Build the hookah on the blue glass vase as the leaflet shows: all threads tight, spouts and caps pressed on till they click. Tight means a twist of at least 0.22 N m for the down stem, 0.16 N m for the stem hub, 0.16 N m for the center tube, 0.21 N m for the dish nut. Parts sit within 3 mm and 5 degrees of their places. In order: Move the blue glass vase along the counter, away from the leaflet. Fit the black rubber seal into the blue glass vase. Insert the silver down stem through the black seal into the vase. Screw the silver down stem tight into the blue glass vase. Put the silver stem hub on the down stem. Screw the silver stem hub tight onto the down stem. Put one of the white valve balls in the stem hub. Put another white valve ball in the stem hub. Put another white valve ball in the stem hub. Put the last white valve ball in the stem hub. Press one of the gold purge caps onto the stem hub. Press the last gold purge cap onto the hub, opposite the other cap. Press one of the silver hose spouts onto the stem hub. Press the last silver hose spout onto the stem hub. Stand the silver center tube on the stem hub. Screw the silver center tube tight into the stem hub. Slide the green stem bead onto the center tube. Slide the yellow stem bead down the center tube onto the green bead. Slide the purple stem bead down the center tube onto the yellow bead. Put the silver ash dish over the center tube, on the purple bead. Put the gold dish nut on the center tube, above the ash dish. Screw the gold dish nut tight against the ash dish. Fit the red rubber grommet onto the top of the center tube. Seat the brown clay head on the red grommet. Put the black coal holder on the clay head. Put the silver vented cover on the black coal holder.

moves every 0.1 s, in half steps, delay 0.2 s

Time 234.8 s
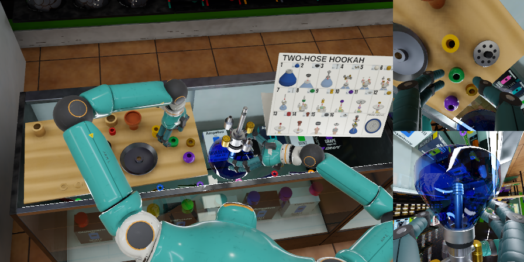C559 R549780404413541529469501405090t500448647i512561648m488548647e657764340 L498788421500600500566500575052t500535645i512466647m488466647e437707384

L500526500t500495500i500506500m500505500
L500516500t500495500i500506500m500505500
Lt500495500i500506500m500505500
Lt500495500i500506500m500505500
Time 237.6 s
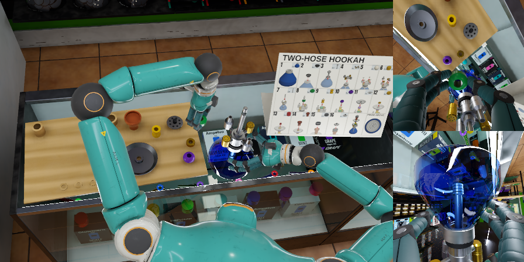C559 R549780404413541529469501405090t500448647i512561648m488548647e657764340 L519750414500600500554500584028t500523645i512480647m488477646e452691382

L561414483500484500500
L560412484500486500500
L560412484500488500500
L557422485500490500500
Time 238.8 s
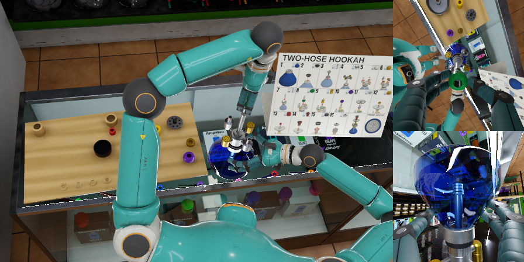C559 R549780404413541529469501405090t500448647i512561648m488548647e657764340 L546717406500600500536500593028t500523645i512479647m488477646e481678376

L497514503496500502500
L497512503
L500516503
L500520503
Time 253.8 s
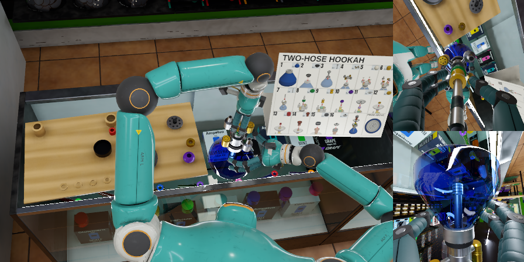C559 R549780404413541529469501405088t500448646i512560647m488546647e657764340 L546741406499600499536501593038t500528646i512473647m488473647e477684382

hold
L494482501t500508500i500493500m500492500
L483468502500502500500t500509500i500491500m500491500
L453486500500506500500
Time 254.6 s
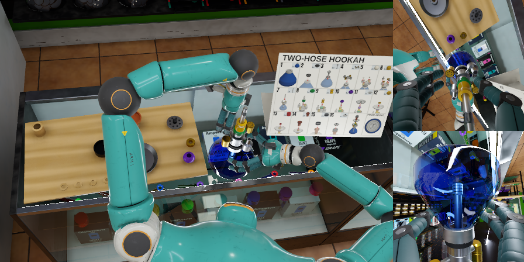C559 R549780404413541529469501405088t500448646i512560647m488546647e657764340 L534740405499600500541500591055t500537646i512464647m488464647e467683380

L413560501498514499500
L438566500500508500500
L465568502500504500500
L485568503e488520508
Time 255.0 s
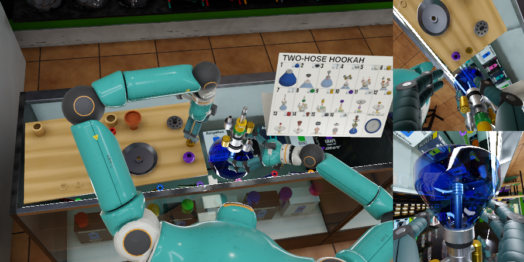C559 R549780404413541529469501405088t500448646i512560647m488546647e657764340 L514752405501600500550500586056t500538646i512464647m488464647e447690378

L495568503e498512509
L499568502e506516515
L499568502
L500568503
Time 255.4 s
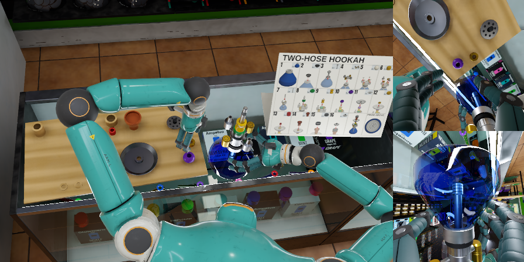C559 R549780404413541529469501405088t500448646i512560647m488546647e657764340 L511767405500600500551500586056t500538646i512464647m488464647e442694379

L500566503
L500558503
L500548503
L502528501
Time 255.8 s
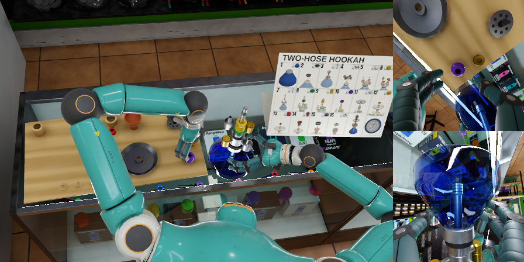C559 R549780404413541529469501405088t500448646i512560647m488546647e657764340 L511781405500600500551500586056t500538646i512464647m488464647e443699383

L500510500
hold
hold
L499520504
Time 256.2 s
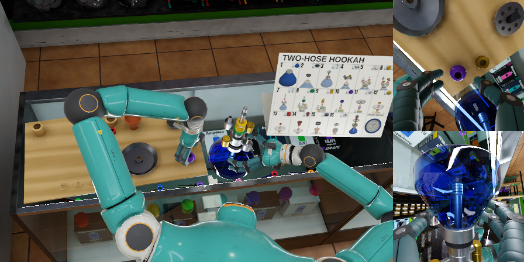C559 R549780404413541529469501405088t500448646i512560647m488546647e657764340 L511786405500600500551500586056t500538646i512464647m488464647e444702385

L501540506t500496500i500505500m500505500
L502544504t500495500e513512513
L500532503t500495500i500506500m500506500
L499518502t500495500i500506500m500506500
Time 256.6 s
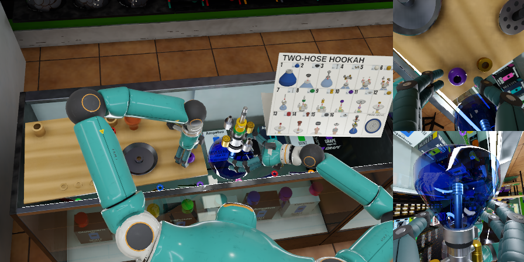C559 R549780404413541529469501405088t500448646i512560647m488546647e657764340 L511792405500600500551500586053t500536646i512465647m488466647e445703387

Lt500495500i500506500m500506500
Lt500494500i500506500m500506500
Lt500494500i500506500m500506500
Lt500494500i500506500m500506500
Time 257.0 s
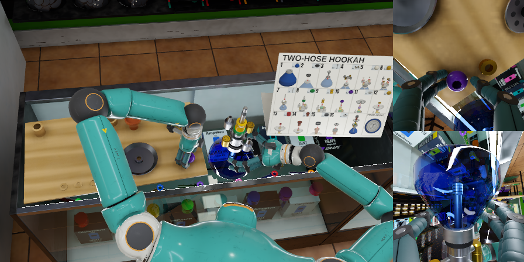C559 R549780404413541529469501405088t500448646i512560647m488546647e657764340 L511795405500600500551500586041t500530646i512472647m488472647e446705388

Lt500494500i500506500m500506500
Lt500498499i500502499m500502499
L500498503t500495498i500504498m500505498
L500486503t500492497i500506498m500507497
L500476500t500489497i500507498m500508498
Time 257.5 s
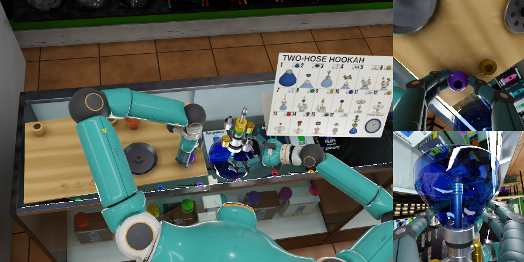C559 R549780404413541529469501405088t500448646i512560647m488546647e657764340 L511795405500600500551500586033t500526646i512477648m488476648e446705388

L500482500m500508498
hold
L500500503
hold
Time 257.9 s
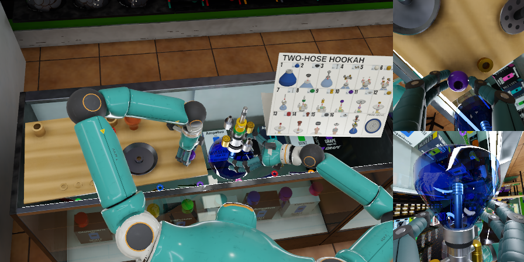C559 R549780404413541529469501405088t500448646i512560647m488546647e657764340 L511791405500600500551500586031t500526646i512478647m488476647e445703387

L500496503
L499470502
L499440502
L499414502
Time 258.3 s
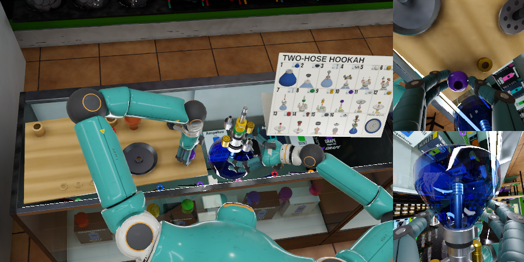C559 R549780404413541529469501405088t500448646i512560647m488546647e657764340 L511790405500600500551500586031t500526646i512478647m488476647e445703387

L502398501e493462471
L502392501e497458469
L502392501
L507392501
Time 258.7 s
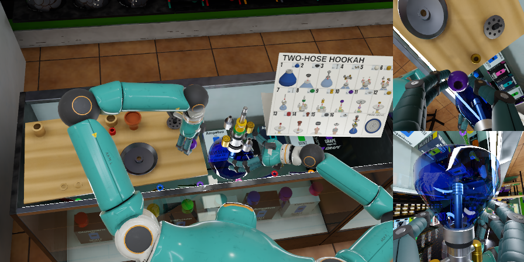C559 R549780404413541529469501405088t500448646i512560647m488546647e657764340 L511770405501600500551499586031t500525646i512478647m488476647e443697381

L519394503
L537402502
L554408503
L567414504e574462502
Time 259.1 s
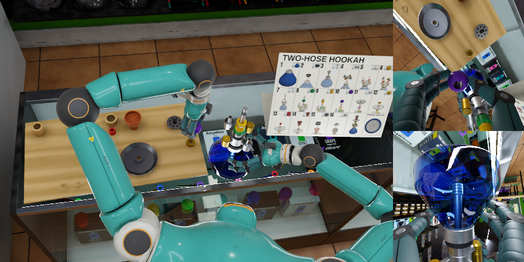C559 R549780404413541529469501405088t500448646i512560647m488546647e657764340 L514747405501600500551499586031t500525646i512478647m488476647e444690377

L574420504e582462498
L577422504
L577424504
L574426504
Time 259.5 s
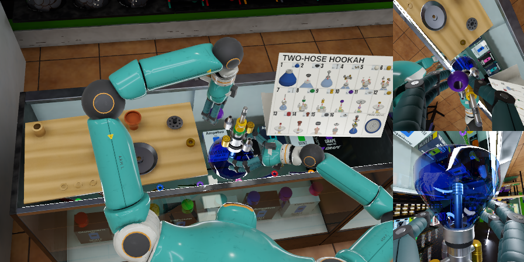C559 R549780404413541529469501405088t500448646i512559647m488546647e657764340 L529728406500600500551500586031t500525646i512478647m488476647e459682377

L570436503
L550476502
L526518503
L508526506
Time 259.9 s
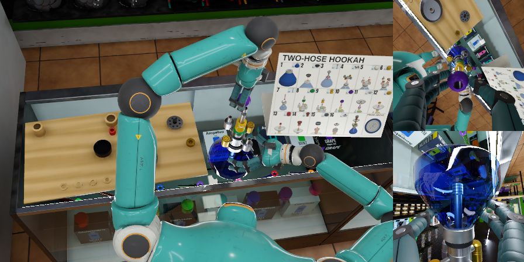C559 R549780404413541529469501405088t500448646i512559647m488546647e657764340 L544713406500600500552500586031t500525646i512478647m488476647e479678376

hold
hold
hold
L498508499
L497514497502500501500
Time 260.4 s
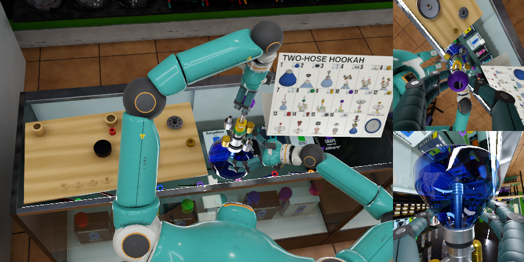C559 R549780404413541529469501405088t500448646i512559647m488546647e657764340 L546717406500600500551500586031t500525646i512478647m488476647e481679376

L497514500
L499512502
L500514503
L500520503
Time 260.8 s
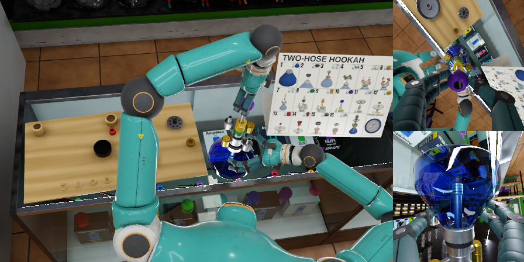C559 R549780404413541529469501405088t500448646i512559647m488546647e657764340 L546719406500600501551499586031t500525646i512478647m488476647e480679377

L500522503
L500520503
L500514503
hold
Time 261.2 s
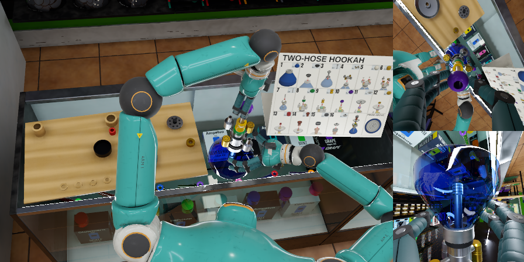C559 R549780404413541529469501405088t500448646i512559647m488546647e657764340 L546723406500600501551499586031t500525646i512478647m488476647e479680378

hold
L499500502
L499504502
L500520503
L500540503e492504504
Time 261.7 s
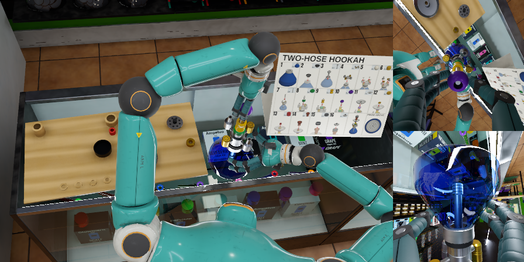C559 R549780404413541529469501405088t500448646i512559647m488546647e657764340 L546724406500600501551499586031t500525646i512478647m488476647e478680378

L500548503
L499544502
L497534503
L500522503t500493498i500505499m500506499
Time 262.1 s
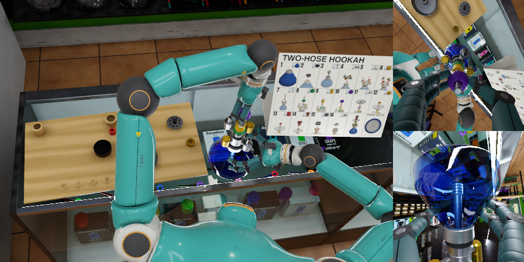C559 R549780404413541529469501405088t500448646i512559647m488546647e657764340 L546731406499600501551500586031t500525646i512478647m488476647e477681379

Lt500498500i500502500m500502500
Lt500501500i500499500m500499500
Lt500502500i500498500m500498500
Lt500503500i500497500m500497500
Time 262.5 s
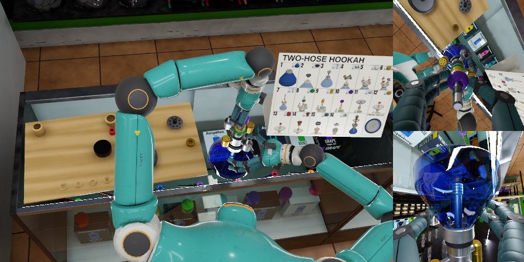C559 R549780404413541529469501405088t500448646i512559647m488546647e657764340 L546736406500600501551499586032t500526646i512477647m488476647e476682380

Lt500504500i500495500m500496500
Lt500507500i500492500m500493500
L499500502t500505500
Lt500506500i500493500m500493500
Lt500514503i500484502m500485502
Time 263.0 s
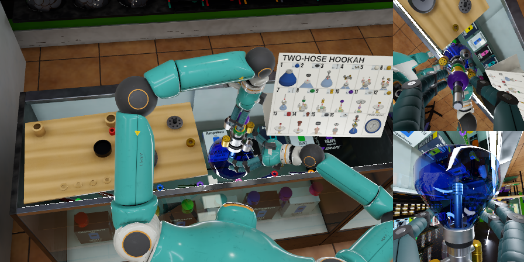C559 R549780404413541529469501405088t500448646i512559647m488546647e657764340 L546736406500600501551499586044t500532646i512471647m488470647e476682380

Lt500529503i500473502m500476502
Lt500534500i500464500m500466500
Lt500527497i500474498
Lt500514497i500482497m500481497
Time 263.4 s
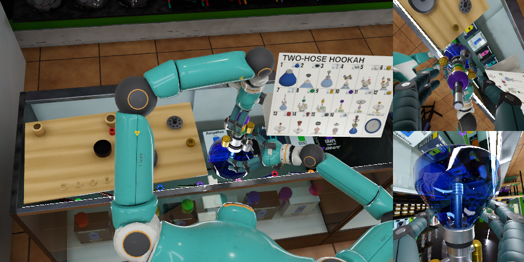C559 R549780404413541529469501405088t500448646i512559647m488546647e657764340 L546736406500600501551499586085t500552649i512450650m488451650e476682380

Lt500509498m500491498
hold
Lt500503499
hold
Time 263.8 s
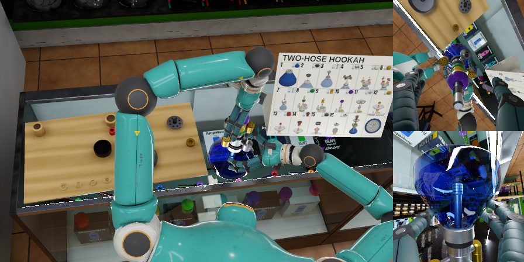C559 R549780404413541529469501405088t500448646i512559647m488546647e657764340 L546736406500600501551499586126t500574646i512427647m488427647e476682380

L500488503t500499500
L499466502t500499500i500501500
L479468501500502500500t500491500i500509500m500509500
L450492500t500488500i500512500m500512500
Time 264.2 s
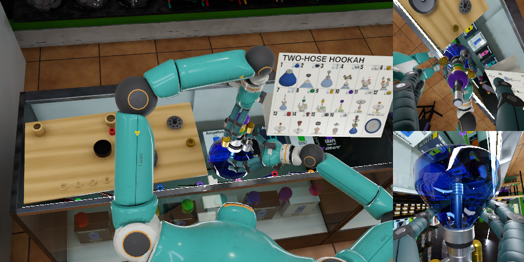C559 R549780404413541529469501405088t500448646i512559647m488546647e657764340 L546734406500600501551499586126t500575645i512426647m488426647e476682380

L426522501500504500500t500489500i500511500
L412546500498506499500t500491499i500510499m500510499
L408560499498506499500t500493500i500511500m500510500e407522493
L409566500499506502500t500494500i500511500m500511500
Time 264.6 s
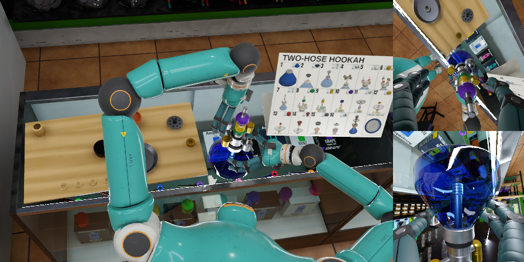C559 R549780404413541529469501405088t500448646i512559647m488546647e657764340 L534734405500600501554499584107t500563646i512439647m488438647e467682379

L412568500499506502500t500494500i500512500m500511500
L413570498499506502500t500493500i500511497m500511499
L413570498500506500500t500493500i500511493m500511494
L412570500500506500500t500492500i500512486m500512489
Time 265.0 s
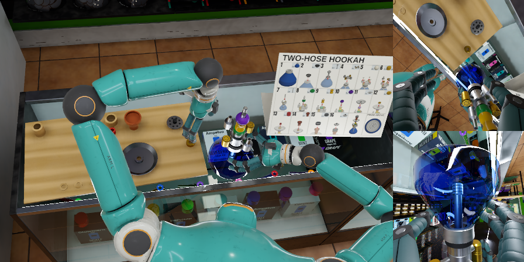C559 R549780404413541529469501405088t500448646i512559647m488546647e657764340 L514748405500600501557499582086t500555646i512452647m488451647e448688377

L412568500499508502500t500492497i500512486m500512485e428540471
L415570499499508502500t500491494i500511490m500511489e436536468
L415570499500506500500t500491491i500505496m500510494
L415574499500506500500t500489488i500503499m500503498
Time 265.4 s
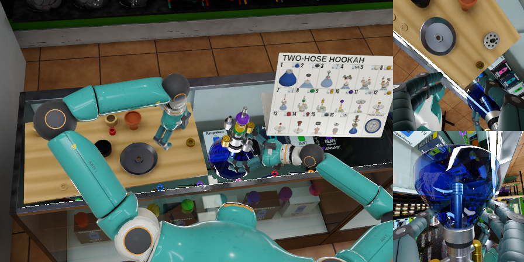C559 R549780404413541529469501405088t500448646i512559647m488546647e657764340 L495763404500600501562499579061t500546644i512468633m488467634e431697373

L418574499t500489489i500504500m500504499
L423580499499504502500t500491493
L438576500t500493497m500502500
L457564501t500504504
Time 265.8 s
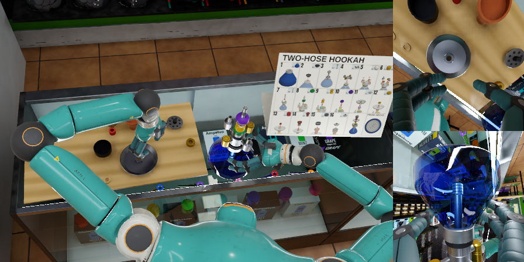C559 R549780404413541529469501405088t500448646i512559647m488546647e657764340 L477780403500600500565499576041t500532631i512473631m488473631e417707364

L477542502t500503503i500503499m500503499
L492518501500502500500t500498499i500499500m500501500
L499504502t500496496i500497500m500497500
Lt500495496i500498500m500498500
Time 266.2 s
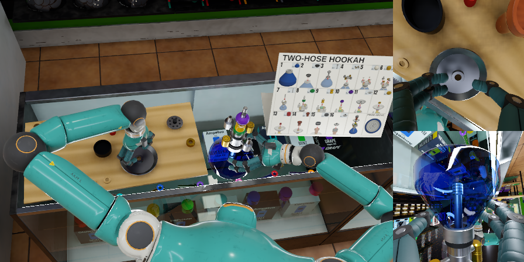C559 R549780404413541529469501405088t500448646i512559647m488546647e657764340 L469791403500600500566500576039t500532633i512476630m488476630e412713360

Lt500497499m500499500
L502510501t500498500i500502500m500502500
L504524501500498500500t500497499i500504499m500504499
L506532502t500499500i500501500m500501500
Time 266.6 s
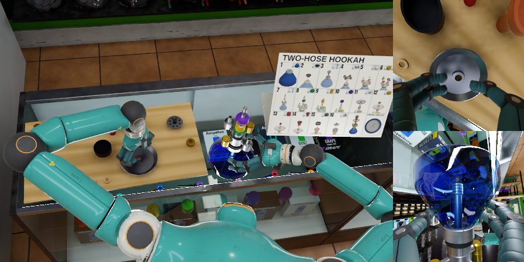C559 R549780404413541529469501405088t500448646i512559647m488546647e657764340 L469791403500600500566500575035t500527629i512474630m488474630e412713360

L503532500t500500501
L502526501t500501501
L499520502
L499512502
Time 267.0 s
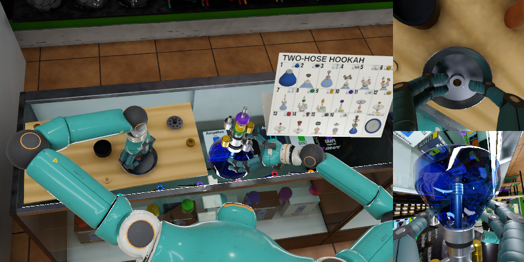C559 R549780404413541529469501405088t500448646i512559647m488546647e657764340 L470798403500600500565500576032t500525629i512476630m488476630e413714363

hold
Li500499501m500499501
hold
Lt500499500i500500501m500500501
Lt500495500i500504501m500504501
hold
Li500504500m500504500
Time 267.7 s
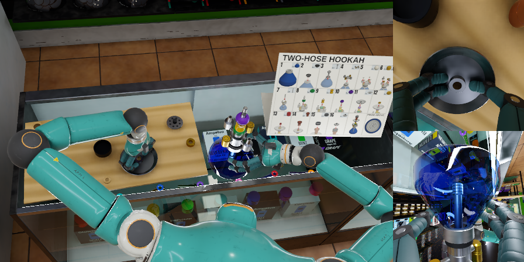C559 R549780404413541529469501405088t500448646i512559647m488546647e657764340 L470799403500600500565500576032t500525629i512476630m488476630e413714363

L500504503t500497500i500505500m500504500
Lm500504500
Li500504501m500504501
Lt500502500i500500501m500499500
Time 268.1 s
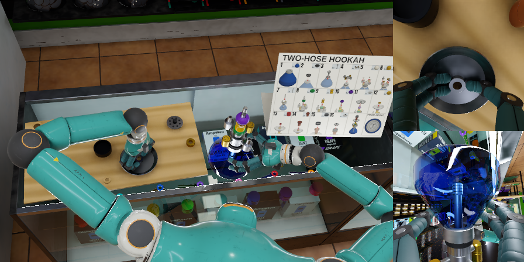C559 R549780404413541529469501405088t500448646i512559647m488546647e657764340 L470799403500600500565500576023t500520629i512481630m488480630e413714363

Lt500500499i500501499m500501499
Lt500497498i500503499m500502499
Lt500495497i500504498m500504498
L500492503t500495498m500504499e501492498
L500478503t500495498i500505499m500505499e499488492
L502476501
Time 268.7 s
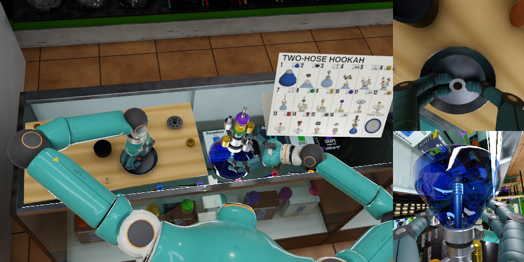C559 R549780404413541529469501405088t500448646i512559647m488546647e657764340 L470800403500600500565500576020t500520628i512482630m488482629e413714363

L500488500t500495499
Li500505498m500505498
Li500506498
hold
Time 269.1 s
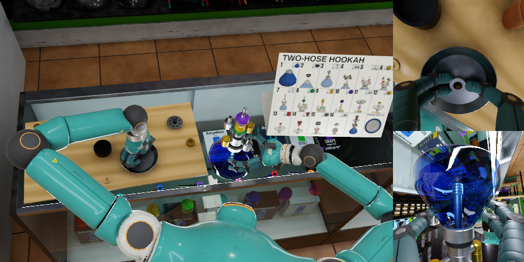C559 R549780404413541529469501405088t500448646i512559647m488546647e657764340 L470796403500600500565500576020t500520628i512483630m488482630e413713362

L499482502
L499454502
L510428503
L526410503
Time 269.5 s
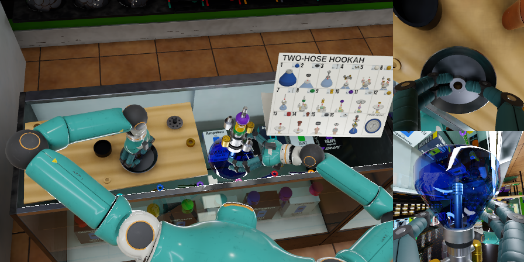C559 R549780404413541529469501405088t500448646i512559647m488546647e657764340 L470794403500600500565500576019t500520629i512483631m488483630e413713362

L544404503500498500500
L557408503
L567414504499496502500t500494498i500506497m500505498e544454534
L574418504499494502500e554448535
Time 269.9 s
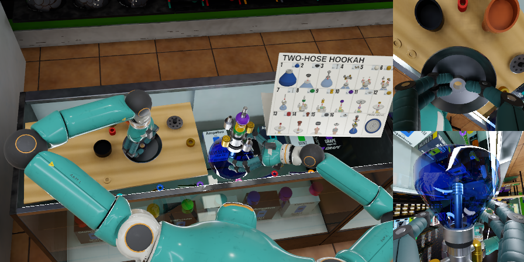C559 R549780404413541529469501405088t500448646i512559647m488546647e657764340 L475776403500600501565499576019t500520629i512483631m488483630e414708361

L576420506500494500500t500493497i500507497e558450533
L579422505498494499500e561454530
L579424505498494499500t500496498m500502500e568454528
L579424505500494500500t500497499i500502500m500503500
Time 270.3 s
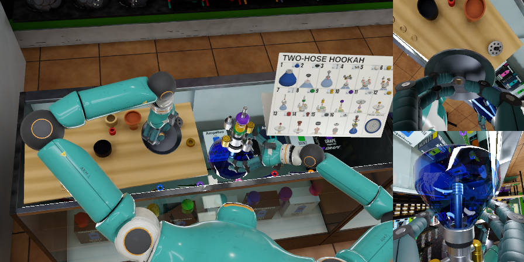C559 R549780404413541529469501405088t500448646i512559647m488546647e657764340 L491757404500600501562500578012t500516628i512486629m488487628e426698368

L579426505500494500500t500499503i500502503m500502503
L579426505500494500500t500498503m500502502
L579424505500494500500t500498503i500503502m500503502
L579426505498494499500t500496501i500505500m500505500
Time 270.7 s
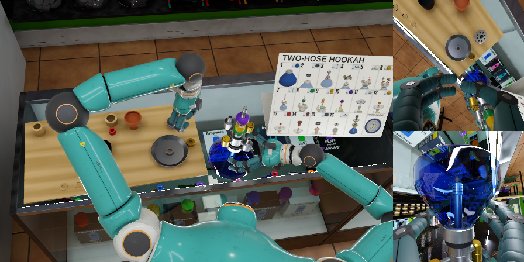C559 R549780404413541529469501405088t500448646i512559647m488546647e657764340 L508741405500600500558500581004t500512627i512490629m488490629e441689373

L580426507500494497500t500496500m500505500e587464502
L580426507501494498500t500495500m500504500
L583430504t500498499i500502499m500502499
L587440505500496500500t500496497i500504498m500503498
